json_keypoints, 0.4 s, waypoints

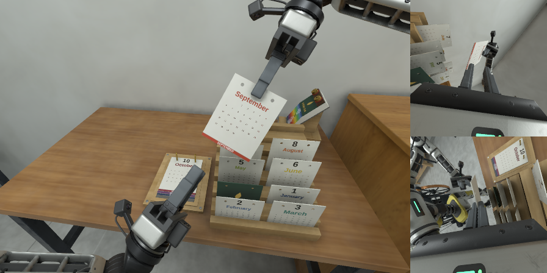R 402 -244 330, -17 57 -80, 72 -48 -50, 1. L 346 -98 214, 38 -77 52, -50 30 81, 22. Base. Head -21 37. Camera 122 -30 475, 75 -28 -60, -35 -94 0
{"right": {"points": [423.0, -313.0, 425.9, 394.5, -239.3, 335.0, 409.8, -249.4, 324.4]}, "left": {"points": [300.2, -6.3, 151.8, 335.1, -91.9, 231.2, 356.3, -104.6, 196.9]}, "base": [0.0, 0.0, 0.000], "head": [-0.360, 0.642]}

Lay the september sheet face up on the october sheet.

{"right": {"points": [398.8, -313.6, 399.7, 363.2, -218.9, 334.4, 374.7, -226.7, 319.8]}, "left": {"points": [295.7, -12.4, 163.8, 314.9, -96.2, 250.2, 338.7, -112.2, 219.0]}, "base": [-0.1, 0.0, 0.000], "head": [-0.358, 0.642]}
